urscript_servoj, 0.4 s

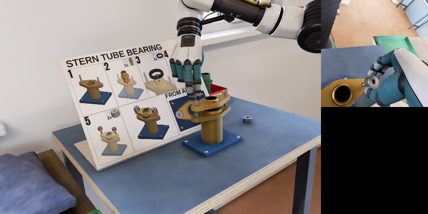R joints 19 40 97 81 -105 -71, 413 -337 168, 0 1 -100, 1 100 1, 20, tips 16 28 124, 24 63 125, 7 64 125, -10 43 56, -22 42 51. Torso joints 457. Base. Camera 340 350 383, 22 -91 -34, -98 -20 -9
servoj([0.3242, 0.7035, 1.6849, 1.4059, -1.8392, -1.2453])
rq_move(203)
set_thumb([0.016, 0.028, 0.124])
set_index([0.024, 0.063, 0.125])
set_middle([0.007, 0.064, 0.125])
set_ring([-0.010, 0.043, 0.056])
set_little([-0.022, 0.042, 0.051])
set_torso([0.457])
set_base([0.000, 0.000, 0.0000])

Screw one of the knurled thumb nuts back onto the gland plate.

servoj([0.3257, 0.6936, 1.6687, 1.3947, -1.8472, -1.2712])
rq_move(242)
set_thumb([0.017, 0.043, 0.120])
set_index([0.023, 0.055, 0.123])
set_middle([0.006, 0.057, 0.122])
set_little([-0.021, 0.041, 0.051])
set_base([0.000, 0.000, -0.0001])
